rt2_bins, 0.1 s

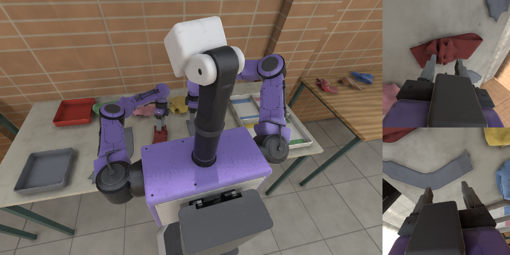R 486 -103 957, 0 0 -100, 92 -39 -1, 72. L 518 86 872, -36 18 -92, -82 40 40, 48. Base. Camera -184 112 1667, 62 -19 -76, -26 -96 3

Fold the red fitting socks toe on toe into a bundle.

0 128 128 128 128 128 128 58 121 130 132 124 121 126 116 128 128 128
